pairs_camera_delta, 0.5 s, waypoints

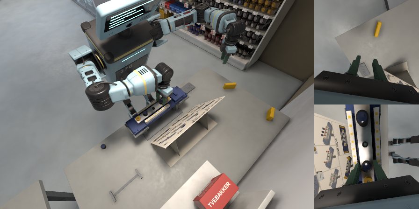R 23 -21 848, -5 66 75, -74 -53 42, 38. L 434 -292 934, 8 55 83, 4 83 -55, 36. Base. Camera 887, -7 -56 -83

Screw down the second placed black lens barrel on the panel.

R: position x=+0 y=-1 z=-1 rotation rx=+5.8 ry=+4.3 rz=-2.7 | L: position x=+0 y=+0 z=+0 | base forward=+0 left=+0 turn_left=+0.0
